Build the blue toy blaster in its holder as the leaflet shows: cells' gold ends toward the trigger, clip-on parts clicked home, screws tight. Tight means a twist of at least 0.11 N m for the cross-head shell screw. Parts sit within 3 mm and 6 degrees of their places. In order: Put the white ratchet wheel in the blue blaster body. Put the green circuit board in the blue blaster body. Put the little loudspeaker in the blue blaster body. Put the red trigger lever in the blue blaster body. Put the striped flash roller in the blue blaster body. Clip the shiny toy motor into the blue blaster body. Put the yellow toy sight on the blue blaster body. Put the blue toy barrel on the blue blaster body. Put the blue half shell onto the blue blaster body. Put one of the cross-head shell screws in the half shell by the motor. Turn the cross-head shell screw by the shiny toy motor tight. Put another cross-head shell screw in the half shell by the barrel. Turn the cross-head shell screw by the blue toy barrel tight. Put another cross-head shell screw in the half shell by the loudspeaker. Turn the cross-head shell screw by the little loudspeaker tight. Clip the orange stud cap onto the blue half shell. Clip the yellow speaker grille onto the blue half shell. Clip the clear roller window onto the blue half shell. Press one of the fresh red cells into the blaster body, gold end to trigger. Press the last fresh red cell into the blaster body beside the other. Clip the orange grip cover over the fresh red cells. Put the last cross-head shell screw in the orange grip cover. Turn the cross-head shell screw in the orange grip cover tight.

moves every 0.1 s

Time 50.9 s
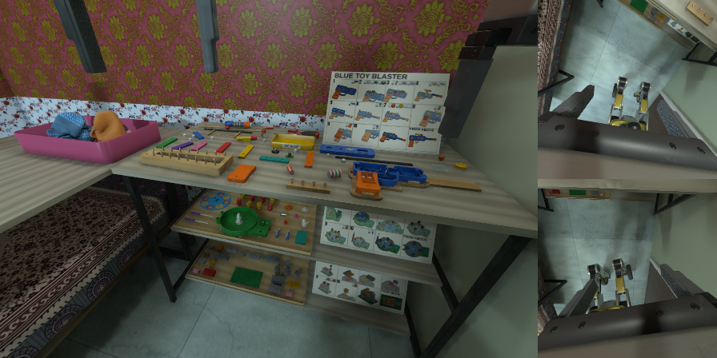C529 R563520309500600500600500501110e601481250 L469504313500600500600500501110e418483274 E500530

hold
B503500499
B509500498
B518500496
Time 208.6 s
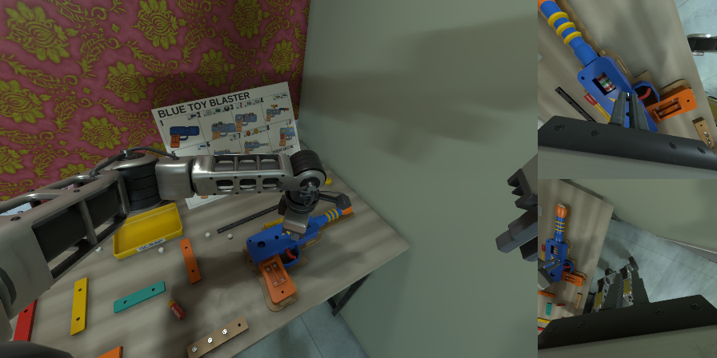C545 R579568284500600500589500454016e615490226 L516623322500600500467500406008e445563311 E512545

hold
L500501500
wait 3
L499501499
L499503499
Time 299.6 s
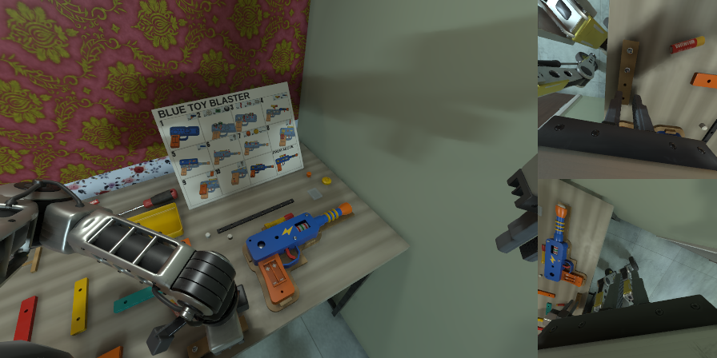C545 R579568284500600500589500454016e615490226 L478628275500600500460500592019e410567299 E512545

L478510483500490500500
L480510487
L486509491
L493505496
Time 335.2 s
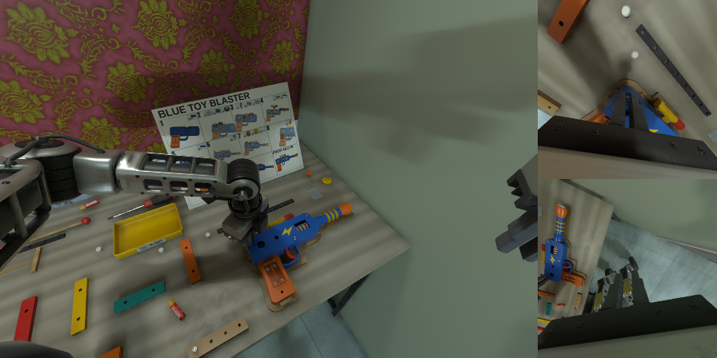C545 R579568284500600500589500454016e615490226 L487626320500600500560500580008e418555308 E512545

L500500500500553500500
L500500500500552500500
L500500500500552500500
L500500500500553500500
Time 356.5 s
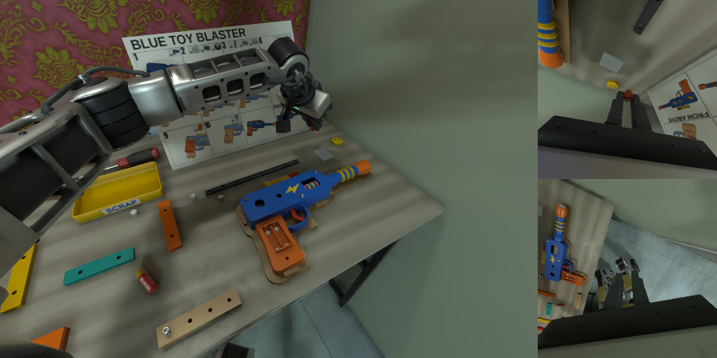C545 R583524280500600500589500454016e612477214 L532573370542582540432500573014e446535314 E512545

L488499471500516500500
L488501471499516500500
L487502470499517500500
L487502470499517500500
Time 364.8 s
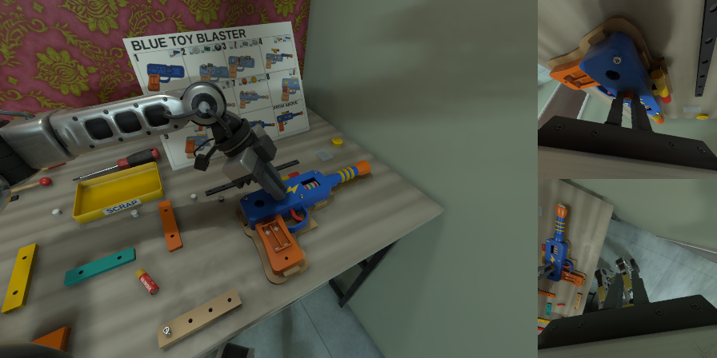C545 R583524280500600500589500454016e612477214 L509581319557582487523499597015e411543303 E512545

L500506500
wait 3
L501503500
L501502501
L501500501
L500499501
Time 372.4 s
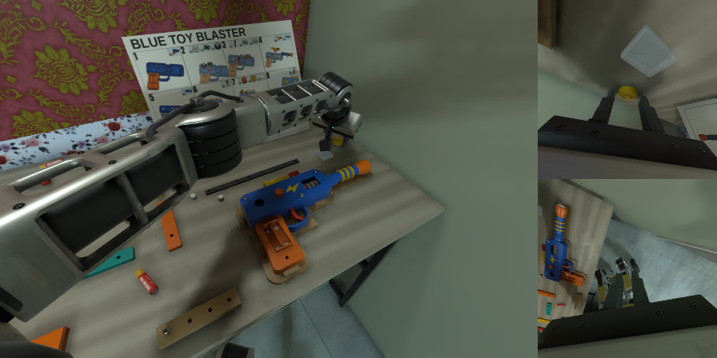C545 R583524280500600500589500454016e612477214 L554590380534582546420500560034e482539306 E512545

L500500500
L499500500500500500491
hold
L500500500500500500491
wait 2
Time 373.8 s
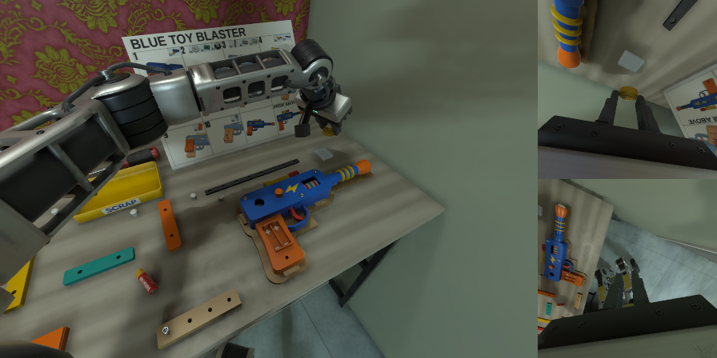C545 R583524280500600500589500454016e612477214 L541573366542582540432499574031e453533314 E512545

L477497472499516500500
L477500471499516500500
L477501471500516500500
L477500472500516500500
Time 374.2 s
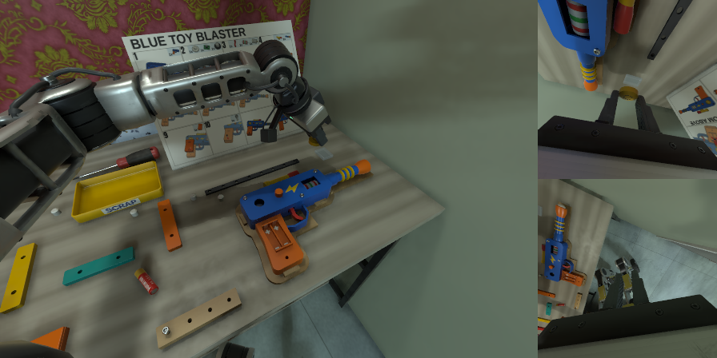C545 R583524280500600500589500454016e612477214 L531572353550582529451499587031e436535313 E512545

L477500472499516500500
L477500472499516500500
L477500472499517500500
L477500472499517500500
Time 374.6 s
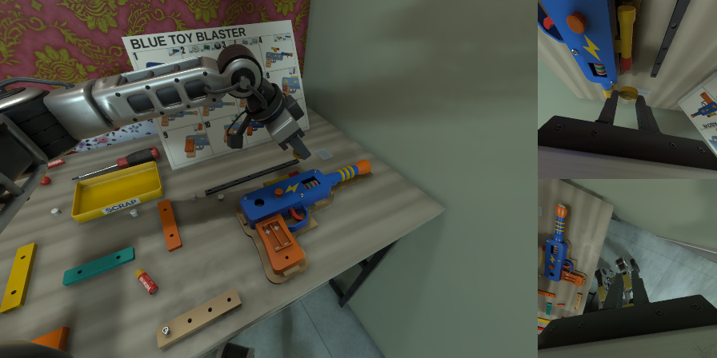C545 R583524280500600500589500454016e612477214 L520572341555582516474499596031e422536309 E512545

L477501472500516500500
L477501472500516500500
L477501471499516500500e478499488
L477502471499516500500e478498487
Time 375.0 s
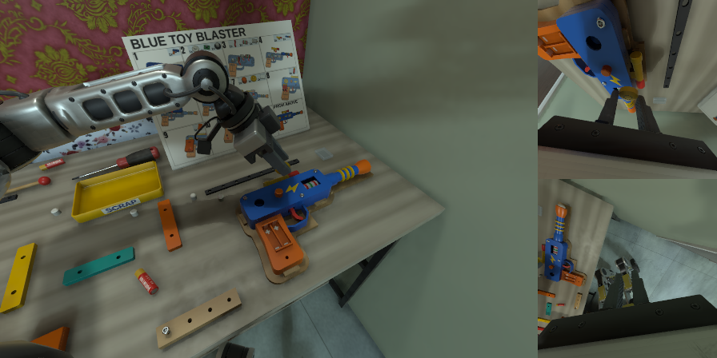C545 R583524280500600500589500454016e611477214 L510572328558582502497500600031e411537304 E512545

L478508470500516500500
L480515469500515500500
L484515474499512500500
L489511482499508501500
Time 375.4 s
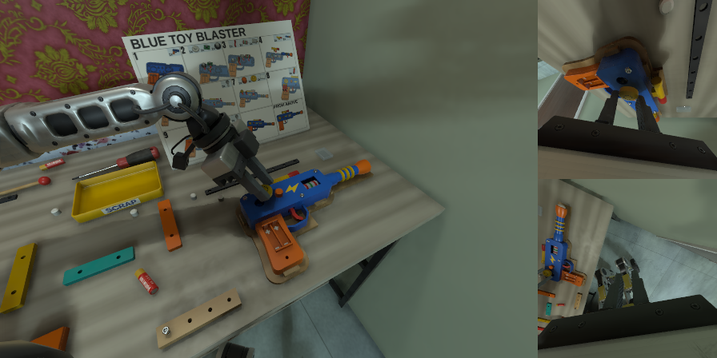C545 R583524280500600500589500454016e612477214 L501577316557582489519499598031e403539298 E512545

L495506490500504501500
L498503496
hold
hold
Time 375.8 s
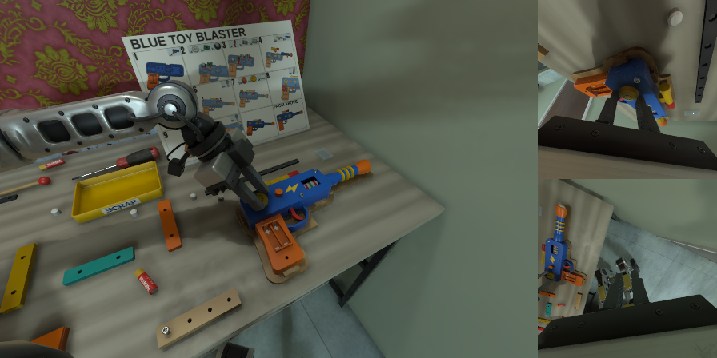C545 R583524280500600500589500454016e611477214 L500579313556582487523500597031e401539296 E512545

L500500502
hold
L500501502
hold
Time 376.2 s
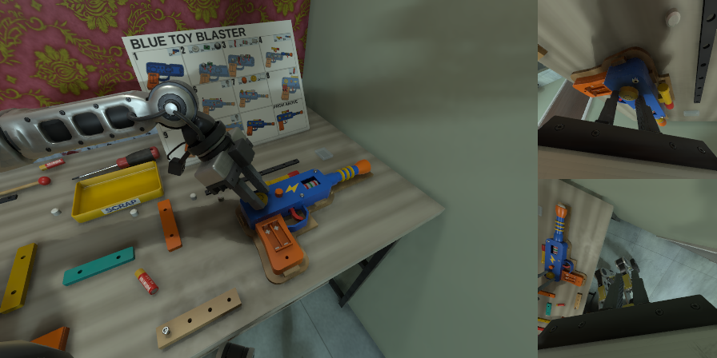C545 R583524280500600500589500454016e611477214 L500579314556582487522500597031e401540297 E512545

L500502500
hold
hold
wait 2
L500501501
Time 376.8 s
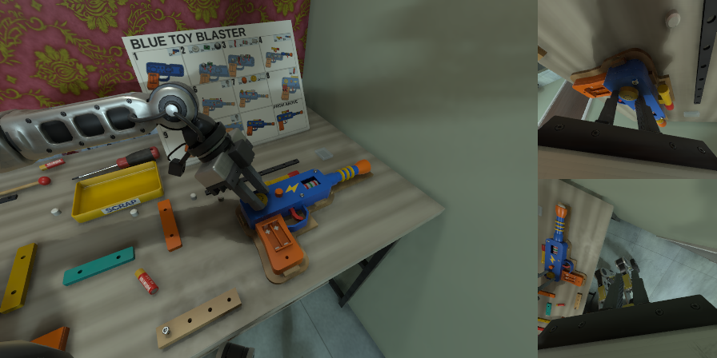C545 R583524280500600500589500454016e611477214 L500580314556582487522500597031e401540297 E512545

hold
L500502500
L500503501
L500504501
L500505501
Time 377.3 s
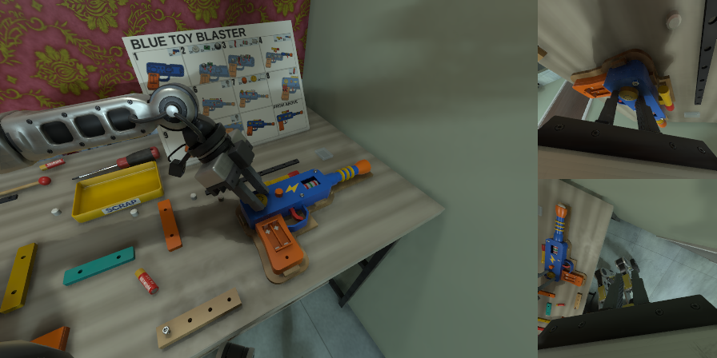C545 R583524280500600500589500454016e612477214 L500580314556582487523500597031e401540297 E512545

hold
L500506501
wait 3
L500505501
L500503501
L500502502
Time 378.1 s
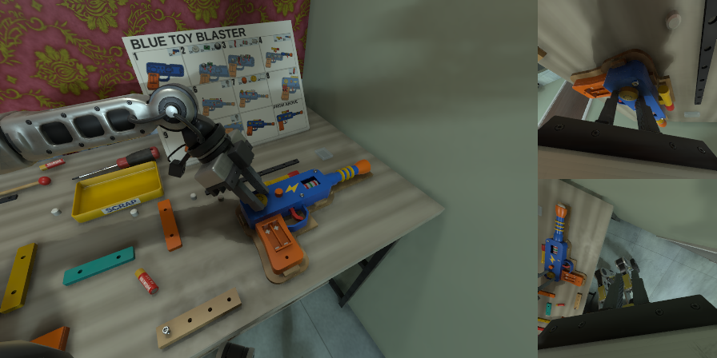C545 R583524280500600500589500454016e612477214 L500580314556582487523500597031e401540296 E512545

L500500502
L500499502
hold
L500498502
hold
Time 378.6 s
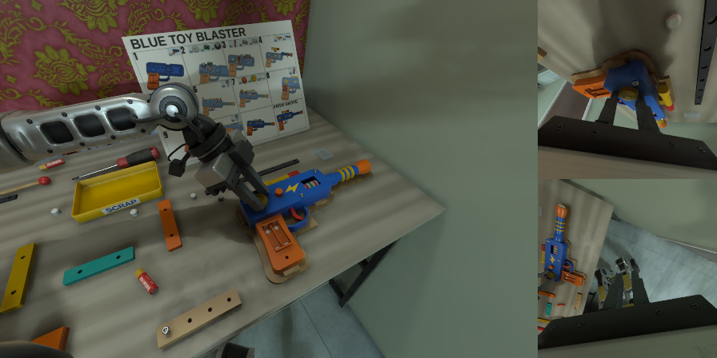C545 R583524280500600500589500454016e611477214 L500580314556582487523500597031e401540296 E512545

hold
hold
L500498502
L500497502
hold
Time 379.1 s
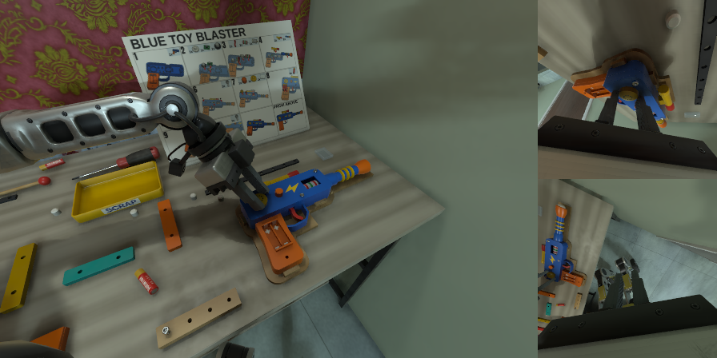C545 R583524280500600500589500454016e611477214 L500580314555582487523501597031e402540297 E512545

hold
hold
L499499501
L499500501
L499501502
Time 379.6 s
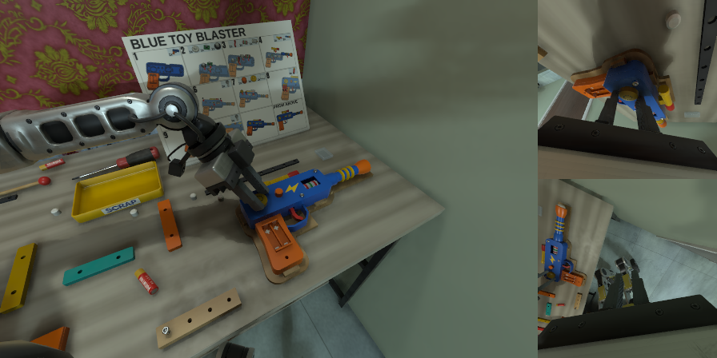C545 R583524280500600500589500454016e611477214 L500580314556582487523500597031e401540296 E512545

hold
hold
L500500502501500500515
L500500502501500500512
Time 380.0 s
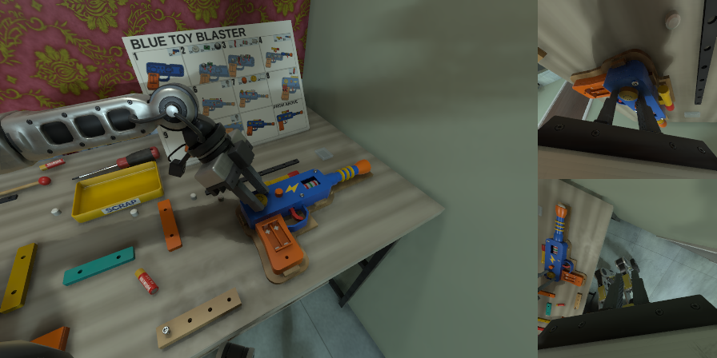C545 R583524280500600500589500454016e611477214 L500580314556582487523500597045e401540296 E512545

hold
L500500500500500500500
hold
hold
L500490501500500500511
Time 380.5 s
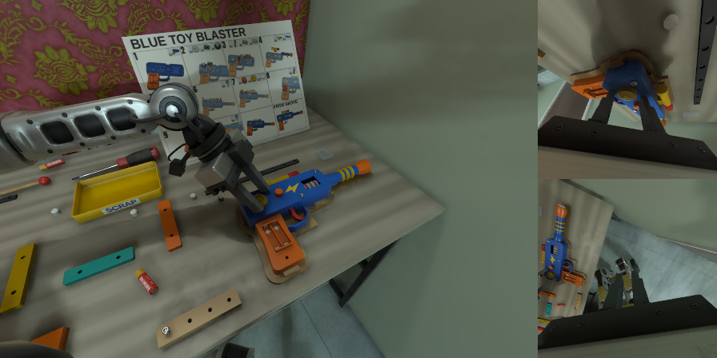C545 R583524280500600500589500454016e611477214 L500580314556582487523500597043e401540296 E512545

L502481505500498501500
L512482515500493503500
L522488526501489505500
L526495531501487507500
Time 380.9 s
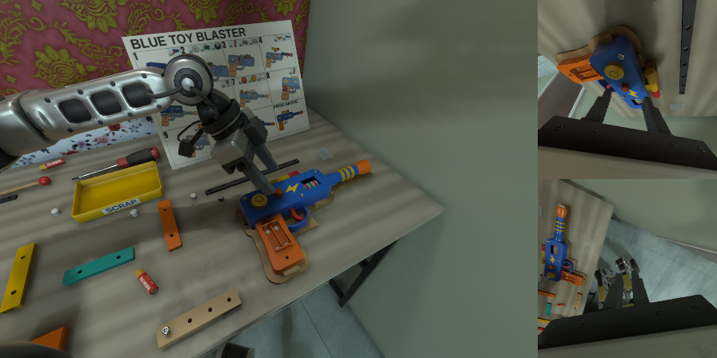C545 R583524280500600500589500454016e611477214 L506573322552585494511500599054e408537302 E512545

L527500532500487507500
L527504532499487507500
L527505532499486507500e539490517
L527505532500486507500
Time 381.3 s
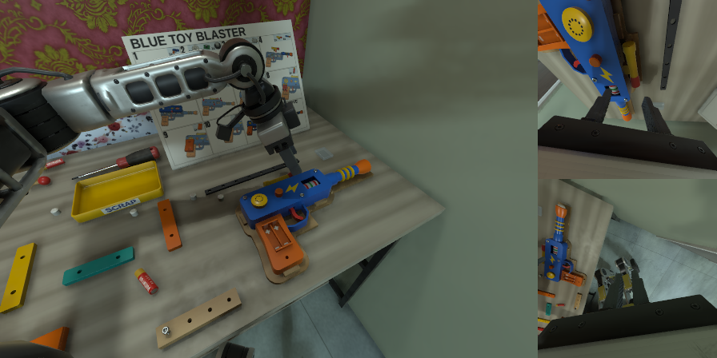C545 R583523280500600500589500454016e611477214 L518574336543590503490502600054e425534310 E512545

L527503533500486507500
L527504533499486506500
L527505533499486506500
L526507532500487507500
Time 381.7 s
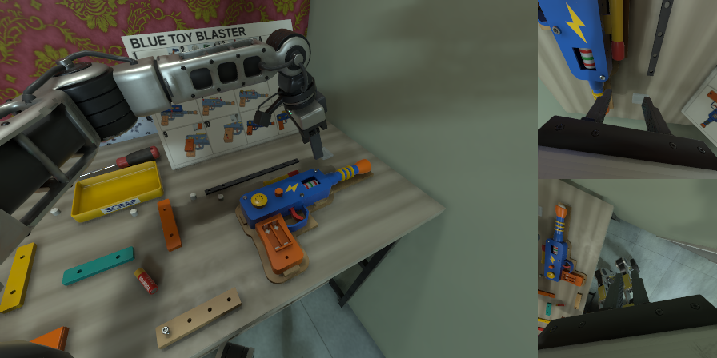C545 R583523280500600500589500454016e611477214 L530576351532594509470502595054e445530314 E512545

L525509531500487507500
L523517528500489505500
L520525524500493503500
L515523517500495502500
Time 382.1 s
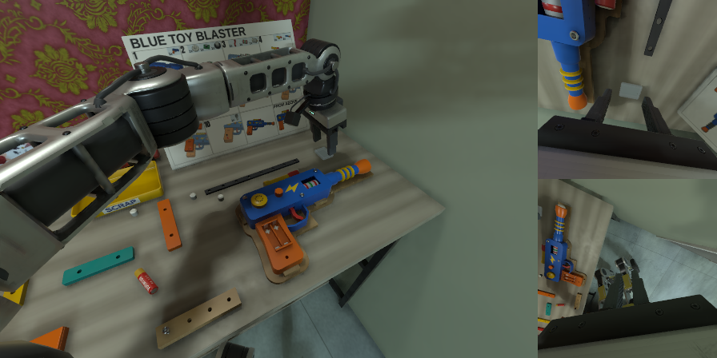C545 R583523280500600500589500454016e611477214 L540584362524596511457500590054e467531312 E512545

L510516511500497501500
L504509506
L501503502
hold
hold
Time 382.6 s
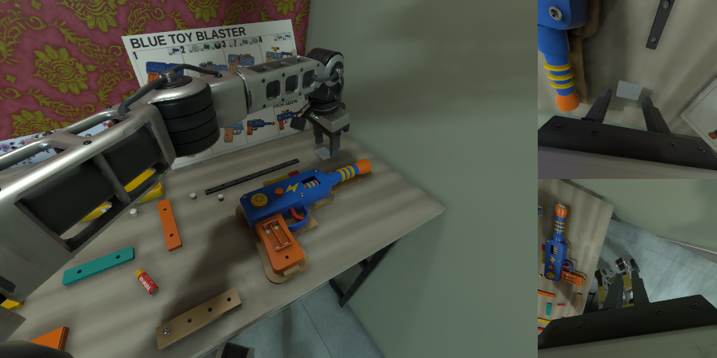C545 R583523280500600500589500454016e611477214 L542587364523597512455500589054e475532310 E512545

hold
L500503501
L500506501
L500507500
L500506500
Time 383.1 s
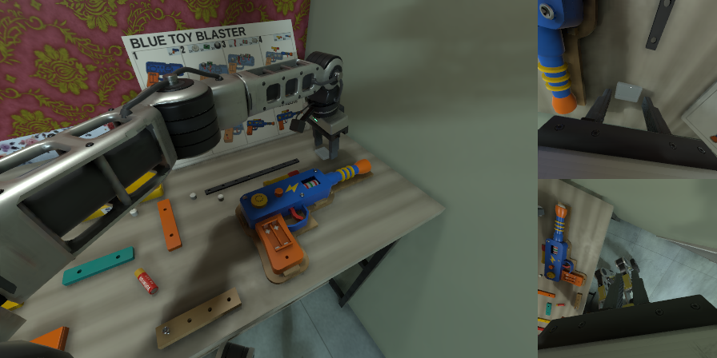C545 R583523280500600500589500454016e611477214 L541589364523597512455500589054e475533309 E512545

hold
hold
L500500499
hold
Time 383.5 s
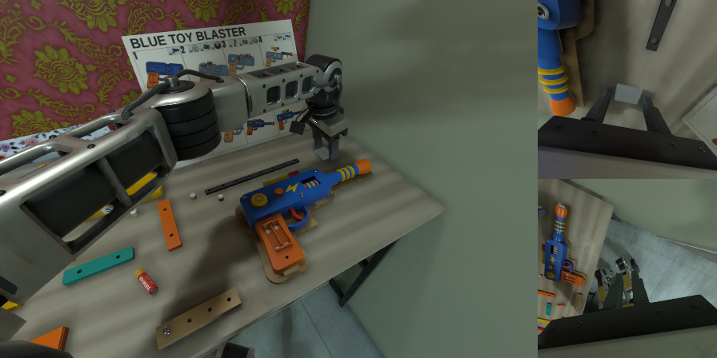C545 R583523280500600500589500454016e611477214 L541590364523597512455500589054e475534309 E512545

hold
L500500500500499500491
L500501500
L500501501500500500491
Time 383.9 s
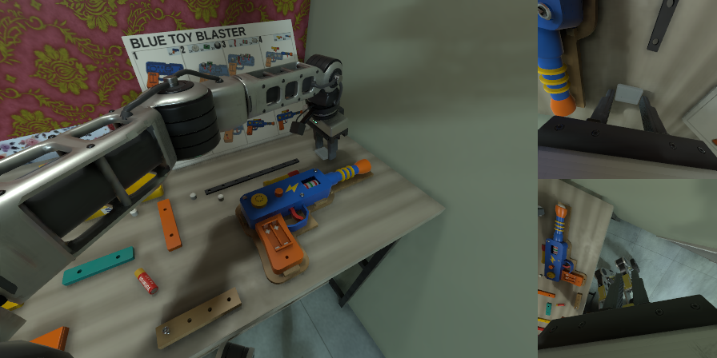C545 R583523280500600500589500454016e611477214 L542590364523597512455500589045e475534309 E512545

hold
hold
hold
L500500499500500500491
hold
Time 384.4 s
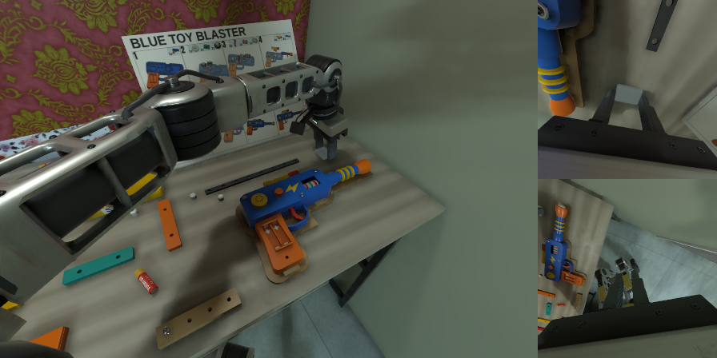C545 R583523280500600500589500454016e611477214 L542590364523597512455500589041e475534309 E512545

hold
hold
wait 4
L500489499
L499479498500502500500
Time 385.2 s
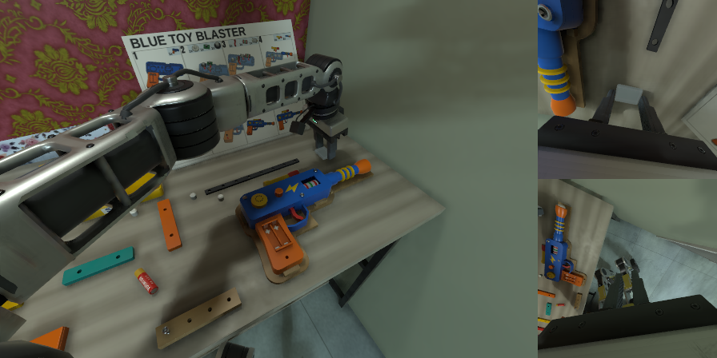C545 R583523280500600500589500454016e611477214 L541588364523597512455500589041e474533310 E512545

L498474494500508500500
L497475489500514500500
L495479487500516500500
L494484487499517500500
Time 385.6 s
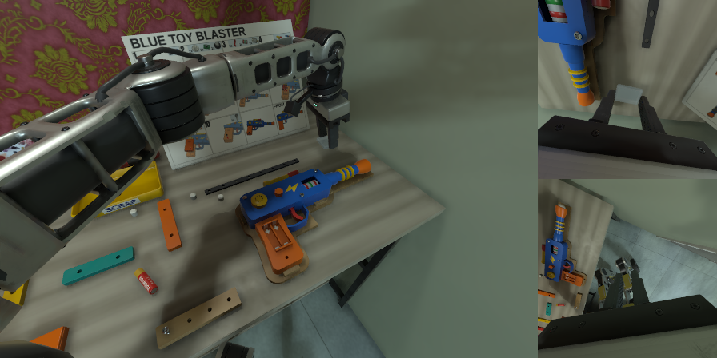C545 R583523280500600500589500454016e611477214 L540578360525596508471499596041e469528312 E512545

L495492487499517500500
L495497487500516500500
L495499486500516500500
L495499487499516500500
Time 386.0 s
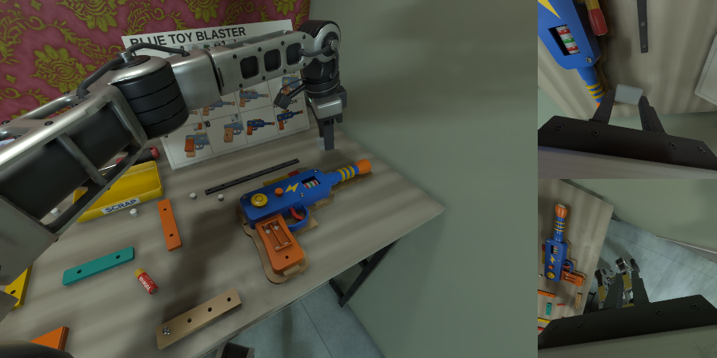C545 R583523280500600500589500454016e611477214 L537575354526597502496499600041e463528313 E512545

L495500487499516500500
L494500487500517500500
L494500486500517500500
L495500486500516500500
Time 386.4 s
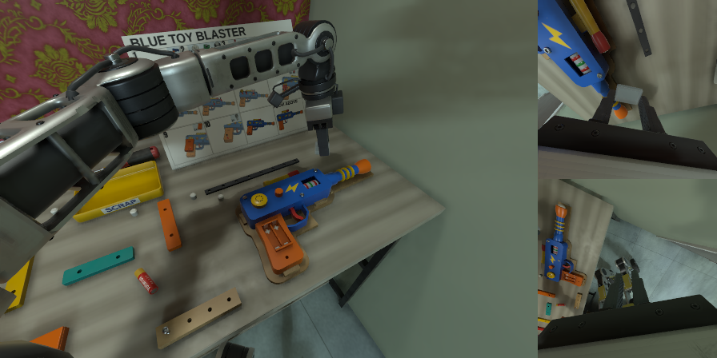C545 R583523280500600500589500454016e611477214 L535575348526596495521500598041e460529314 E512545

L495500486500516500500
L494500486500516501500
L495500486500516500500
L495500485499517500500
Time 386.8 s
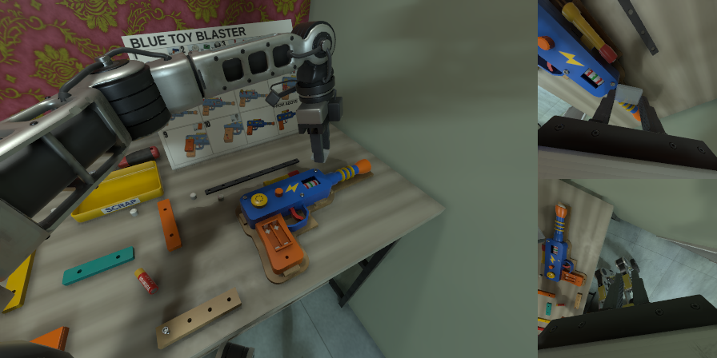C545 R583523280500600500589500454016e611477214 L533575342524597489545499589041e457530314 E512545

L494500486499517500500
L494499487500516500500
L494499487500516500500
L494500486500516500500
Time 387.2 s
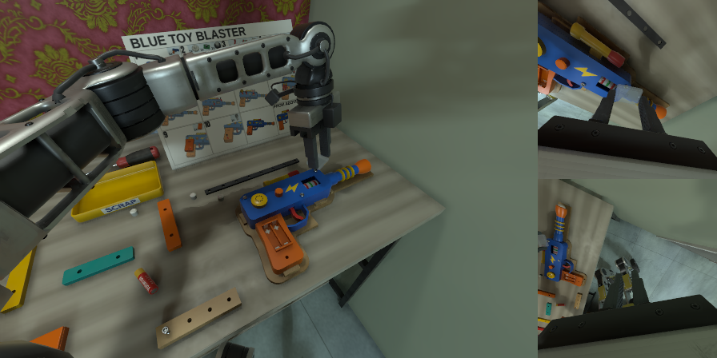C545 R583523280500600500589500454016e611477214 L530575336520597483566499575041e455530314 E512545

L493500486500516501500
L493501486500516501500
L494506486500516500500
L494510487499516500500
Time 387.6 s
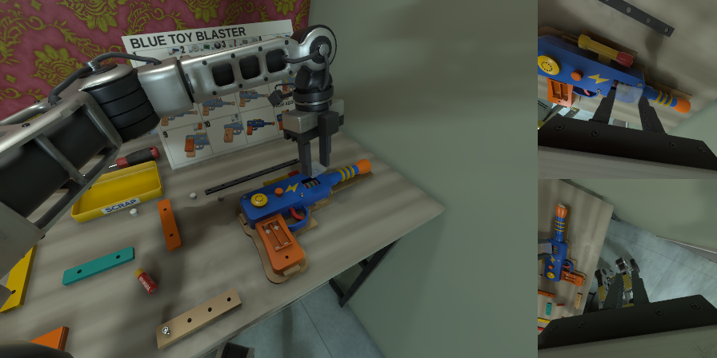C545 R583523280500600500589500454016e611477214 L527576330515597479582500557041e453531314 E512545

L495508490499512500500
L497505493500508500500
hold
L500501500500501500500
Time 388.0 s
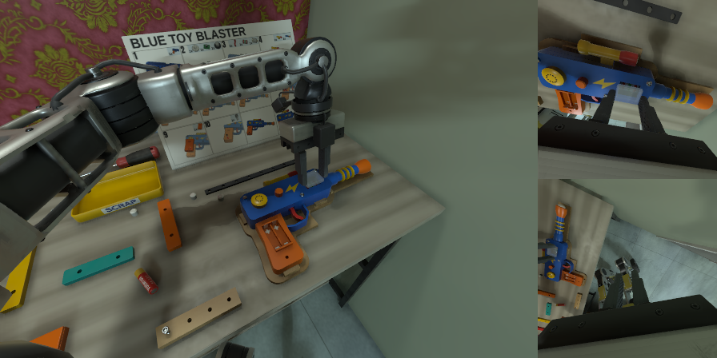C545 R583523280500600500589500454016e611477214 L526578326512597477589500545041e452533314 E512545

hold
L500500500
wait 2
L500501500
L499502501
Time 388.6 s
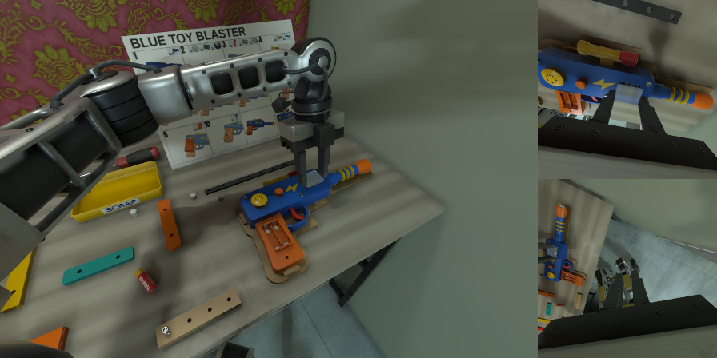C545 R583523280500600500589500454016e611477214 L526578327512597477589500545041e452533314 E512545

L499503501
L500503501
L500503500
L500503500
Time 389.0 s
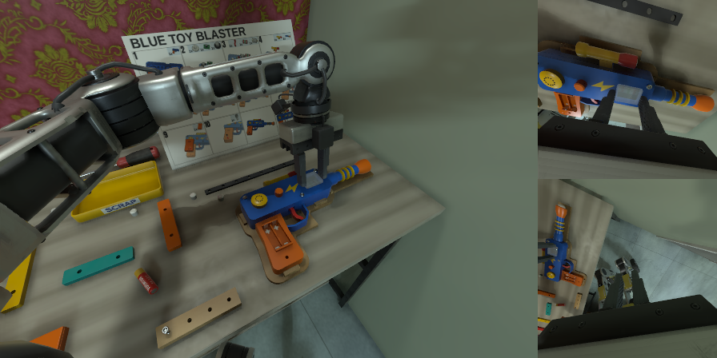C545 R583523280500600500589500454016e611477214 L526580327512597477589500545041e452533314 E512545

L500503500
hold
hold
hold
hold
L500503500
L500504500
L500505500
hold
L500506500
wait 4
L501505500
hold
L500503500
L500502501
